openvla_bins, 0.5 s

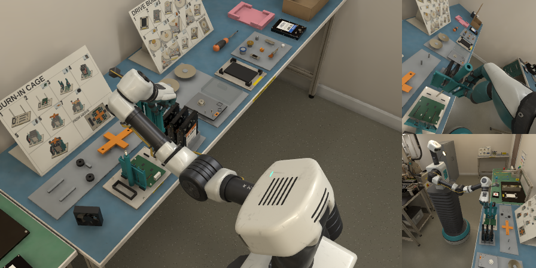R -132 -77 1406, -4 63 77, 61 -60 52, 3, tips 14 37 124, 25 55 125, 6 55 125, -10 43 56, -22 42 51. Base. Camera 2154, 1 -67 -74

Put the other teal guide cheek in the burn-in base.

126 132 129 129 129 129 0 128 128 128 128 128 128 128 128 128 128 128 128 128 128 128 128 128 128
